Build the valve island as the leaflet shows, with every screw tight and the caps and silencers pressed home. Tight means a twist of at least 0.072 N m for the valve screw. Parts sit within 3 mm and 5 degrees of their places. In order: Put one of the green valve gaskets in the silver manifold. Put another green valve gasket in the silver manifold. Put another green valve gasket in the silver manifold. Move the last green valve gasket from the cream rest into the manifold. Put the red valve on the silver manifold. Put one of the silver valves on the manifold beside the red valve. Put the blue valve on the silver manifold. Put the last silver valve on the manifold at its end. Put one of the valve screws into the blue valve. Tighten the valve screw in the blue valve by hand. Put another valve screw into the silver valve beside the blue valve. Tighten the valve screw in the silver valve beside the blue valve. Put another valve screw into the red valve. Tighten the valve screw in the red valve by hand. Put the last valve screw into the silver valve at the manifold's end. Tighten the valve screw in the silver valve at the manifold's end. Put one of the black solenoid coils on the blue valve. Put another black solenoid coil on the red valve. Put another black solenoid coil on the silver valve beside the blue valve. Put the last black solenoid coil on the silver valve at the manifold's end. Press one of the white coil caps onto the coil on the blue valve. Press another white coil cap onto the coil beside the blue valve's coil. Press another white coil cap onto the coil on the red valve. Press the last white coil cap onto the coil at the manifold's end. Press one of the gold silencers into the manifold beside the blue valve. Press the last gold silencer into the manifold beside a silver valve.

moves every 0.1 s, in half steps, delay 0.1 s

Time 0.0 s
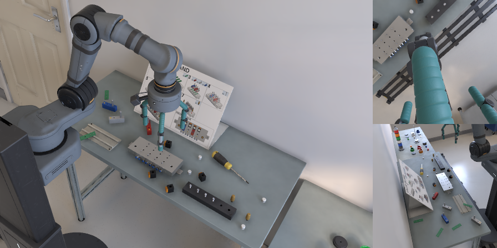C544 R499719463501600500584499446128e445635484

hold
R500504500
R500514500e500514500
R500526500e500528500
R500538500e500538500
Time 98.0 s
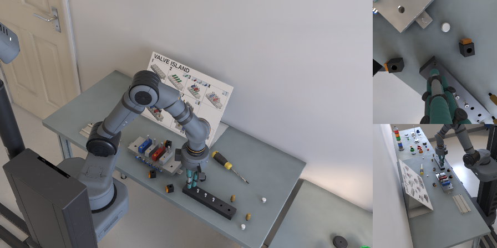C544 R529790468501600501554499584008e484679470

R498456504
R485452516499496502500
R467448528499492502500
R446458547500486500500
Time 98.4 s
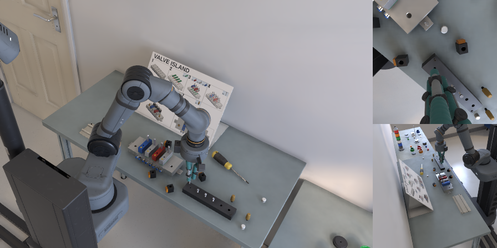C544 R527780470501600500553499585008e478675471

R430474560500480500500
R425484567499478502500
R425486569499480502500
R425488569499480502500
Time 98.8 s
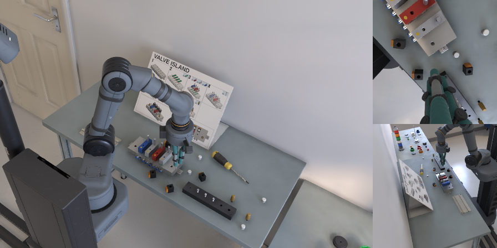C544 R512774483501600500540500592008e463671475

R423488568501478503500
R423488568502478501500
R425488569502480501500
R423490568499480502500
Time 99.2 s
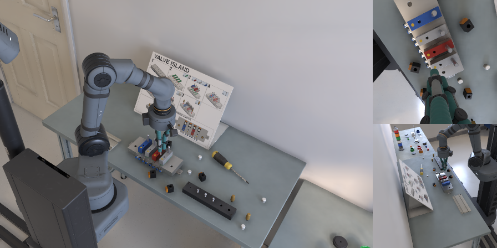C544 R495771498501600500525499597008e449670477

R429496564499480502500
R439510555502484501500e471504512
R453522541502488501500e483506515
R473526524e497506512
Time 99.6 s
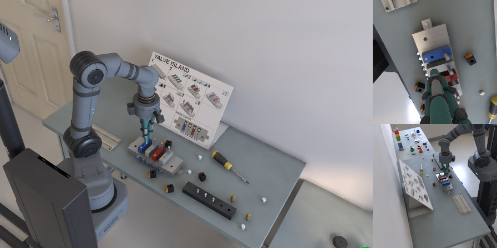C544 R481772511501600500512500599008e440670479

R492524510
R499514502
R500502500502500501500
hold
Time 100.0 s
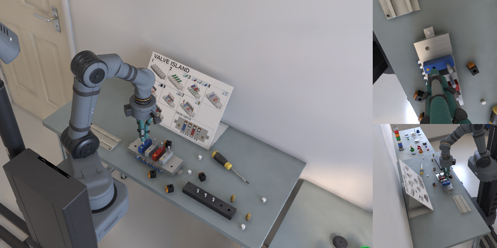C544 R478776514501600500510500599008e440671481

hold
hold
R500504500
R500510500
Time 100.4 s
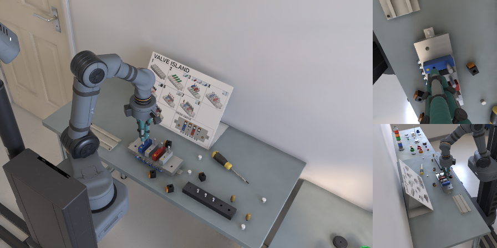C544 R479776514501600500510500599008e441671481

R502512501
R502510501
R500510500
R500510500
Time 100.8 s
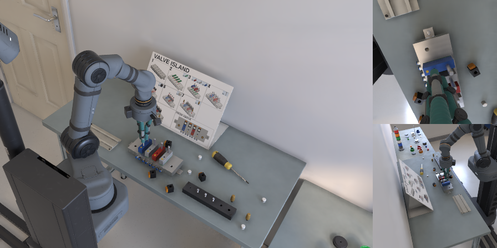C544 R479778514500600500510500599008e442671482

R500510500
R500510500
R500510500
R500510500
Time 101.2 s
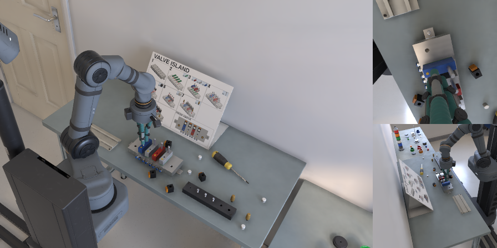C544 R479781514501600500510500599008e442672483

R500510500
R500510500
R501510498
R501510498
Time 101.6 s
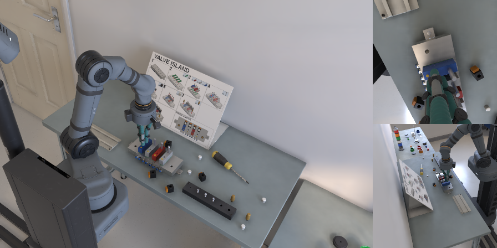C544 R479783514500600500510500599008e444672484

R500510500
R500510500
R500510500
R500510500
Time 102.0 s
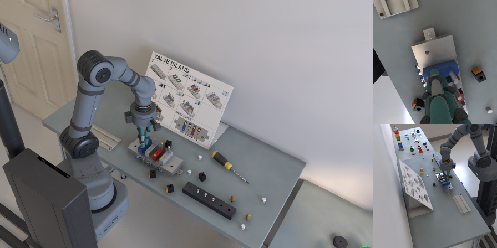C544 R479785514501600500510500599008e445673484

hold
hold
hold
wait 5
R503500499500522500500
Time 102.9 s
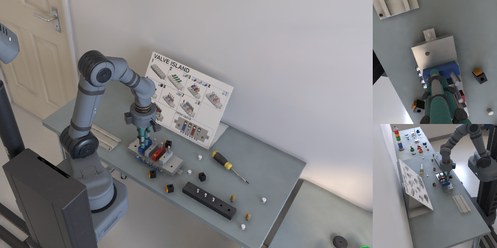C544 R479786514500600500510500599008e445673485

R503500499500546500500
R503500499500572500500
R503500499500594500500
R503500499500604500500
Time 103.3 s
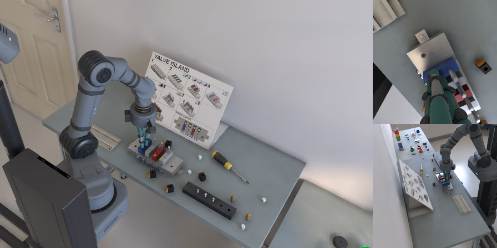C544 R479786514500600501540499591008e445673485

R503500499500604500500
R503500499500604500500
R503500499498606499500
R503500499498606499500
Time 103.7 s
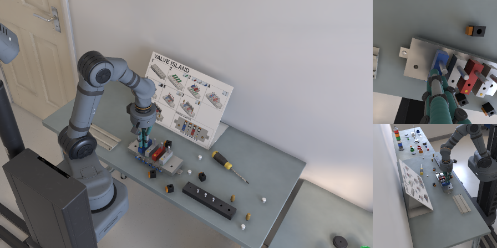C544 R479786514500600501593500537008e445673485

R503500499500604500500
R503500499500604500500
R503500499500606500500
R503500499501604498500
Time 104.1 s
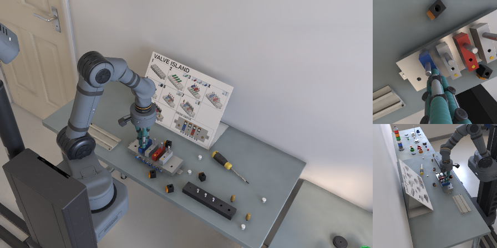C544 R479786514500600500588500452008e445674485

R503500499501604498500
R503500499500604500500
R503500499500604500500e494508498
R503500499500604500500
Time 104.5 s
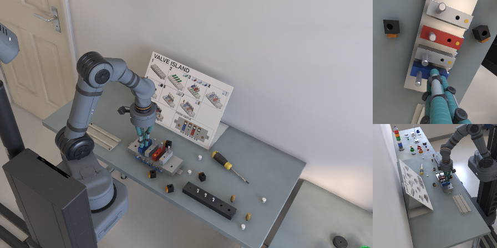C544 R479786514500600501538500407008e444674485

R503500499501606498500
R503500499500606500500
R503500499500604500500
R503500499498604499500
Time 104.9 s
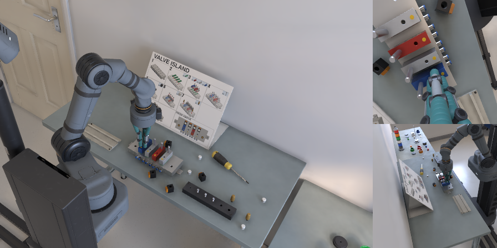C544 R479786514500600501462501408008e443675484

R503500499498604499500
R503500499501604498500
R503500499501606498500
R503500499500604500500
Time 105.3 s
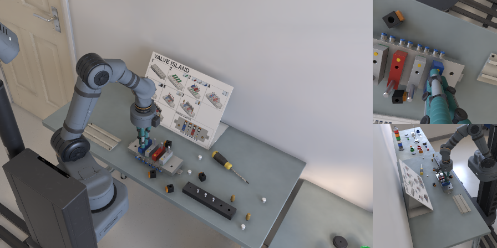C544 R479786514501600501405501470008e443675484

R503500499500604500500
R503500499500606500500
R503498499498602499500
R503498499498582499500
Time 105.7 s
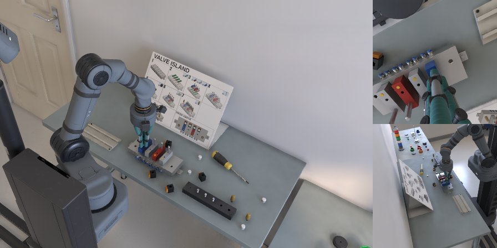C544 R479786514500600501407500537008e443675484

R503498499500556500506e496504498
R503498499500510500500
R503498499500464500500
R501500503500426500500
